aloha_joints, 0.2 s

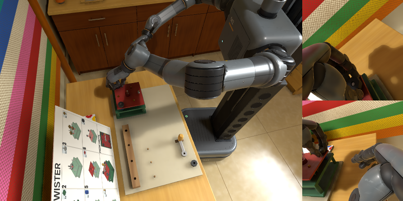R joints 20 71 -41 104 -65 23 -168, 526 -115 116, -9 80 -60, 100 9 -3, 96, tips 17 -13 122, 29 106 123, 6 107 125, -18 107 121. L joints 101 46 -112 105 56 -57 106, 631 55 115, 0 1 -100, -99 -17 0, 19, tips 17 -29 123, 25 -64 124, 6 -64 124, -14 -43 56. Torso joints 628. Base. Camera 508 615 827, -4 -55 -84, -100 4 2
[1.759, 0.811, -1.963, 1.832, 0.980, -0.998, 1.846, 0.20, 0.017, -0.029, 0.123, 0.025, -0.064, 0.124, 0.006, -0.064, 0.124, -0.014, -0.043, 0.056, 0.355, 1.235, -0.719, 1.819, -1.131, 0.410, -2.935, 1.00, 0.017, -0.013, 0.122, 0.029, 0.106, 0.123, 0.006, 0.107, 0.125, -0.018, 0.107, 0.121, 0.628, 0.000, 0.000, 0.000]

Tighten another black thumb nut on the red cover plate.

[1.739, 0.902, -1.984, 1.847, 0.931, -0.730, 1.526, 0.04, 0.019, -0.044, 0.119, 0.024, -0.057, 0.123, 0.006, -0.057, 0.122, -0.013, -0.043, 0.056, 0.352, 1.229, -0.720, 1.814, -1.130, 0.409, -2.942, 1.00, 0.017, -0.013, 0.122, 0.029, 0.106, 0.124, 0.006, 0.107, 0.125, -0.018, 0.107, 0.121, 0.630, 0.000, 0.000, 0.000]
